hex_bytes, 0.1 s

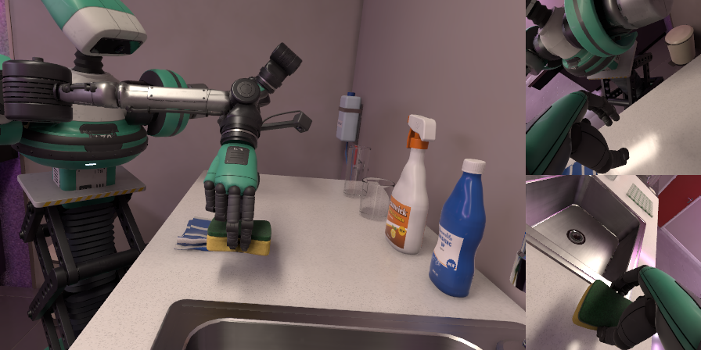R -19 222 509, 0 100 0, -2 0 -100, 44, tips 15 15 125, 24 75 126, 6 74 125, -10 40 59, -21 40 53. L -50 127 932, 1 100 0, 100 -1 -5, 42, tips 15 -18 125, 24 -75 125, 7 -75 125, -10 -40 66, -21 -39 60. Camera 304, 2 24 97, 100 -7 0

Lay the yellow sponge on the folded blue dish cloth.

7FD7FE7FB800800800AD97FE7EC8048008008008008008007FA7FC8138008008008008008008008008008F7800800800800800800800800800800800800800800800
